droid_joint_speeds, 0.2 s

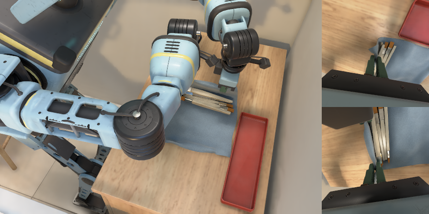R joints 124 7 -88 100 88 -82 94, 437 84 72, 9 18 -98, -1 -98 -18, 7. L joints 126 14 -95 77 -85 99 62, 554 79 71, -7 18 -98, -1 -98 -18, 7. Torso joints 365. Base. Camera 538 -565 771, -17 58 -79, 96 27 -1

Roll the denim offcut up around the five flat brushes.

[0.02, 0.03, 0.03, 0.02, 0.03, -0.03, -0.01, 0.93, 0.04, -0.07, -0.01, -0.05, -0.01, 0.04, 0.02, 0.93, 0.000, 0.000, 0.000, 0.00]
